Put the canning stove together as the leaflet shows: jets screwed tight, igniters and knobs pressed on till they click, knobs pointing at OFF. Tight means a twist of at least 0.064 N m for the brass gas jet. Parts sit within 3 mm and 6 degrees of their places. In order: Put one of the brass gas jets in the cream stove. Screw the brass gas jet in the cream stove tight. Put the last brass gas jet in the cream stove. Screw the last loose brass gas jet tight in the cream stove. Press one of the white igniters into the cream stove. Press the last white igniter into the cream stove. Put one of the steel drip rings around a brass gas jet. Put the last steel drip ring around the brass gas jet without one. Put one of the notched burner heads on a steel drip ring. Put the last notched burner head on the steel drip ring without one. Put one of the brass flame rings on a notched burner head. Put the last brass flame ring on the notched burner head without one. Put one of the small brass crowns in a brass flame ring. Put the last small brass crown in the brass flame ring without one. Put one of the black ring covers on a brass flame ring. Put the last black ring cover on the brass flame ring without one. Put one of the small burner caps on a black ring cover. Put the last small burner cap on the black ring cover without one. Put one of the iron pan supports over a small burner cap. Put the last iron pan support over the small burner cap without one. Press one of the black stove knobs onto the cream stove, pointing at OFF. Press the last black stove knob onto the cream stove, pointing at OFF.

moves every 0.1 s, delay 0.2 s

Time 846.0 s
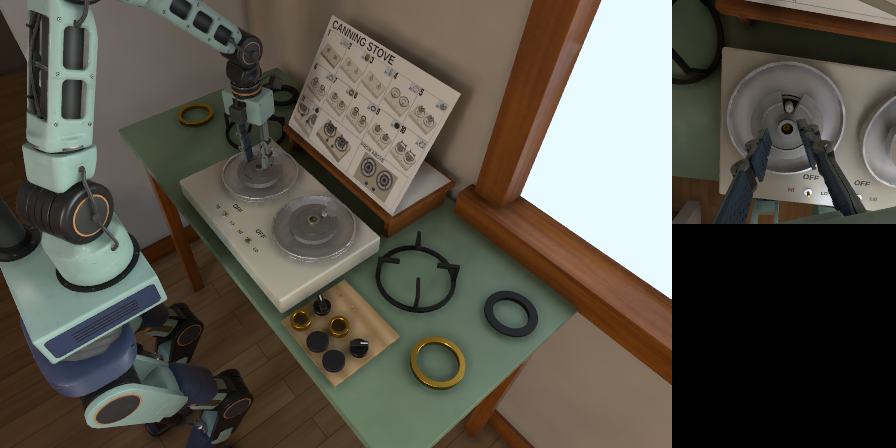C549 R452689477500600500588500452052e408563425

R465503545500493500540
R464505549500492500531
R465506550500492500500
R463507551500491500500
R463508549501491500500e487520529
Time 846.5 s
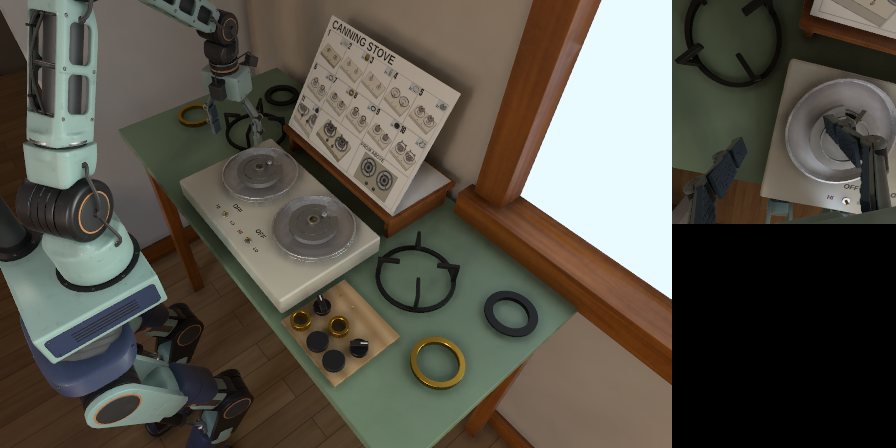C549 R435690500500600500593500463118e403569438

R464507548501491500500
R464508548501490500500
R465509549501490500500
R466510548501491500500
R466510548501492501500
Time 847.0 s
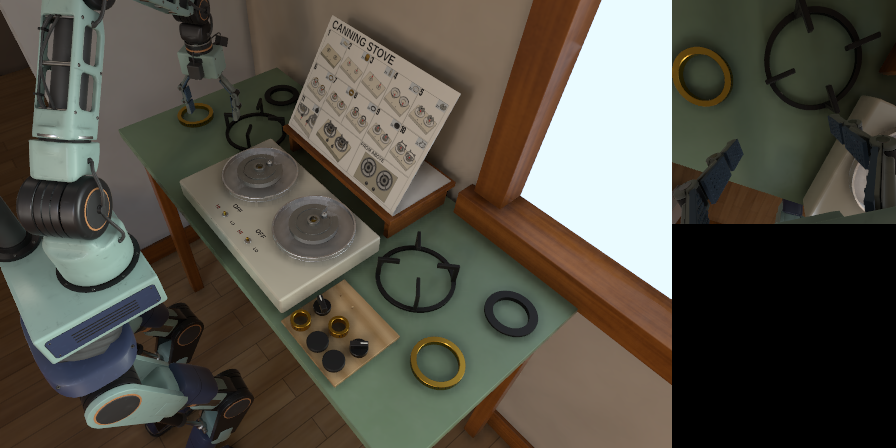C549 R416694527500600499598500480118e397583454

R468514544501493501500
R472518539501494500500
R479523530502495500500
R486527521502496500500
R493526512
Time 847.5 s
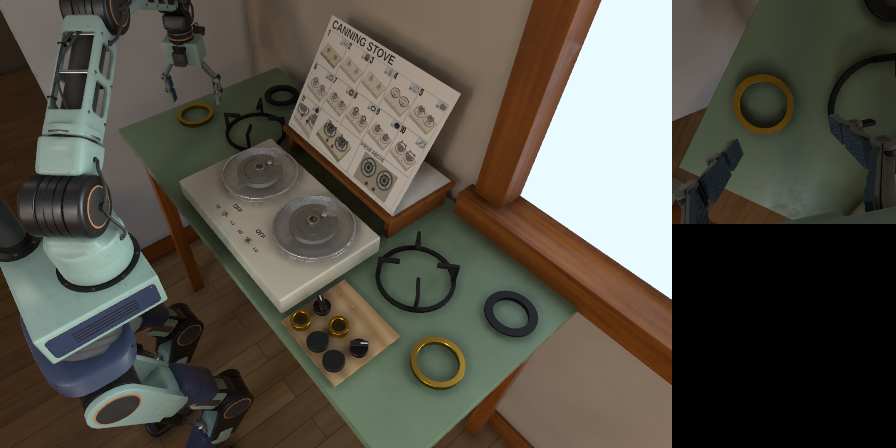C549 R399701550500600499600500493118e392604469

R496522506501499500500
R499512503
hold
hold
hold
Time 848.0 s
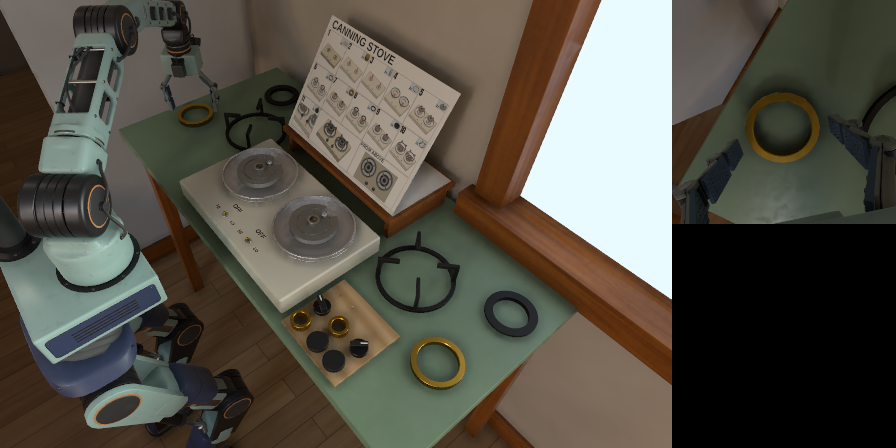C549 R396712555500600500600500496118e391612473

R499507500
R498514500
R498514500
R499509500500499500460
R500504500500499500460
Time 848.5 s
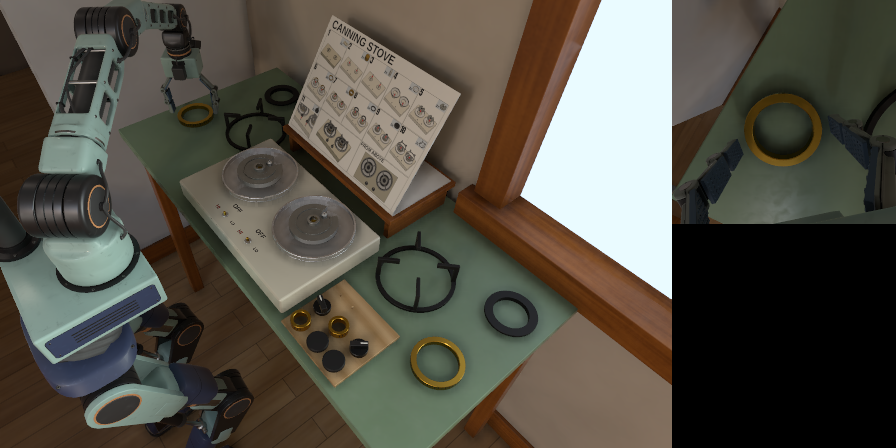C549 R395716555500600500600500496118e391613473

R500501500500500500460
R500500500500501500460
R500500500500500501490
R500500500500500501490
R500500500500500500490
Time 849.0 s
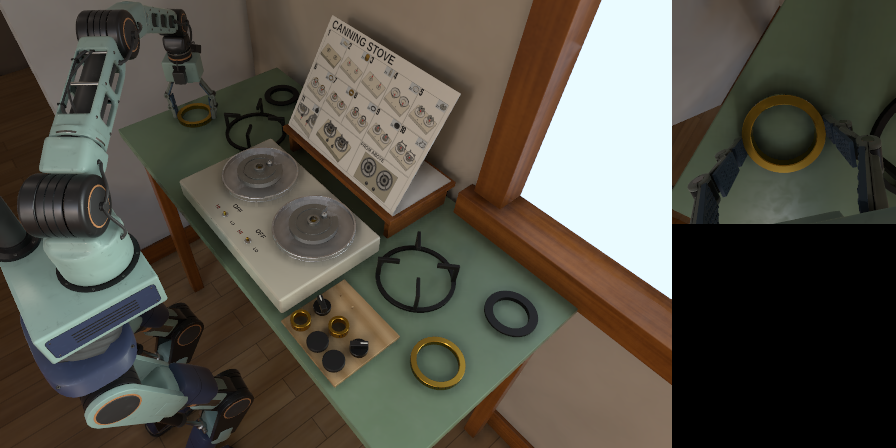C549 R395717555500600500600500496103e391614474

hold
hold
hold
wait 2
R501488500
R501475499500502501500
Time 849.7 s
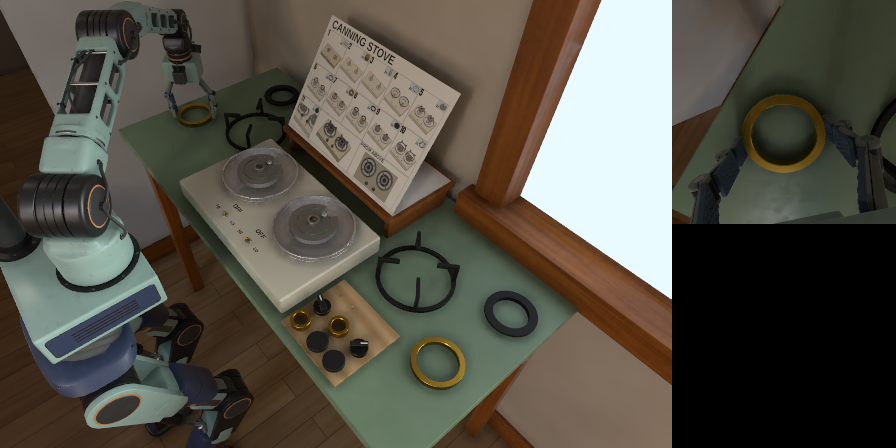C549 R395717555500600500600500497102e391614474

R504466495500503500500
R508466490500504500500
R515469482500505500500
R521473474500506500500
R528478463500508500500
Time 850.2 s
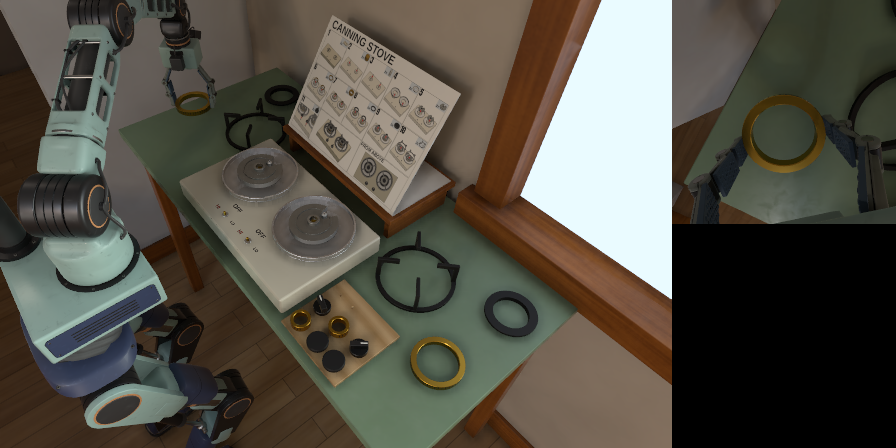C549 R399702551500600501600500491102e393601468

R533483454499510500500e508460471
R535487449499511500500e507463470
R536490449499512500500
R537492448499512500500
R538492449499512500500
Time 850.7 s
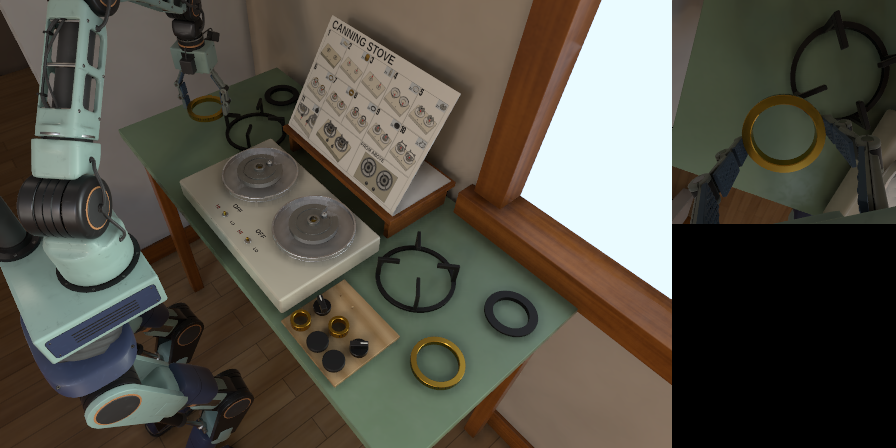C549 R416694526500600501596501472102e397580451

R538492448499512500500
R539491447498512500500
R540492448499511500500
R538493450499510500500
R537496452499509500500
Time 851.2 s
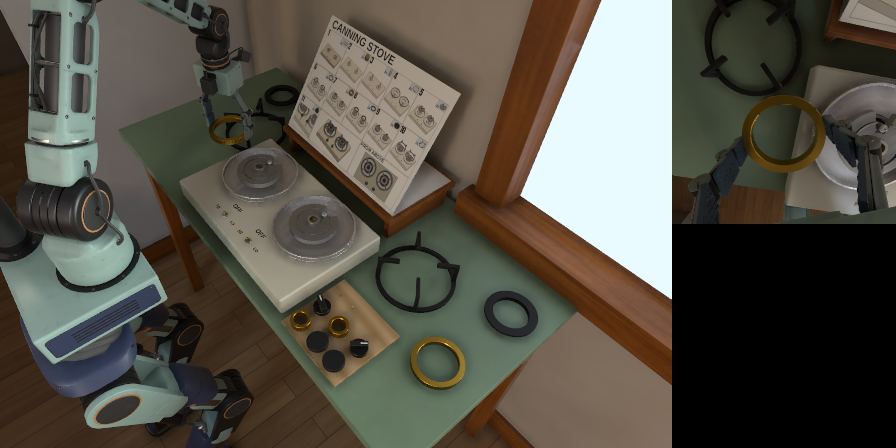C549 R435690501500600501588501453102e402569438

R534498457499508500500
R527502465499506499500
R519506473499504499500
R511511483
R506512492500501500500
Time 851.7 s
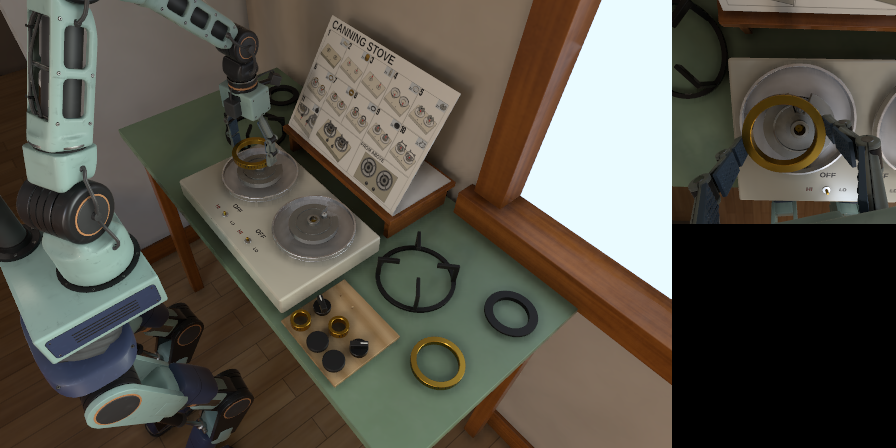C549 R453691476500600500580500441102e408564426

R502508497
hold
hold
hold
hold
R500500501
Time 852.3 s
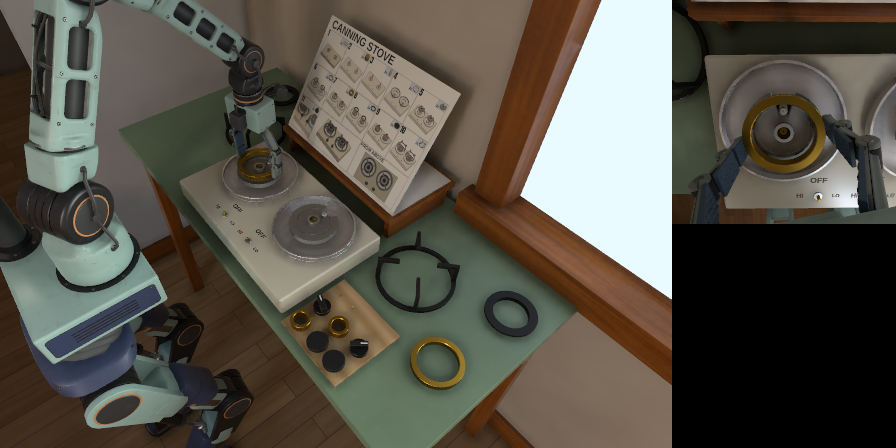C549 R454694474500600500580500440102e410565427

R500501501499500500500
R499504500
R499505499
R500503499
hold
R500500500
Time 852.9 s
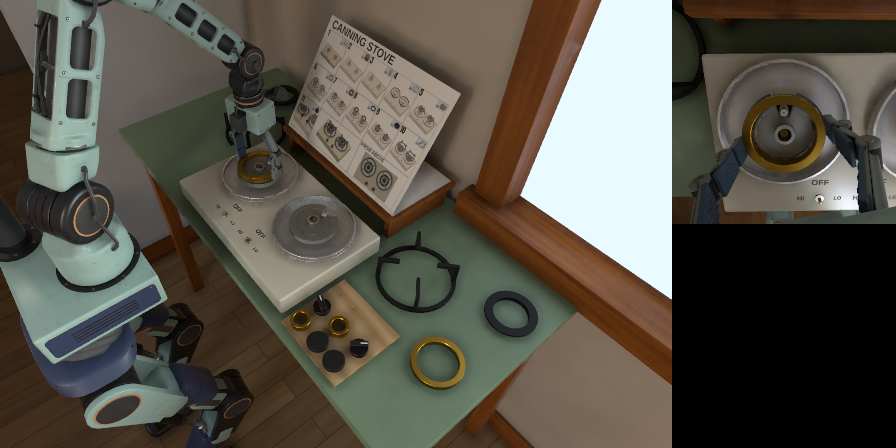C549 R454696474500600500580500440102e410565428

hold
R500501500500500500514
R500501500500500500513
hold
hold
hold
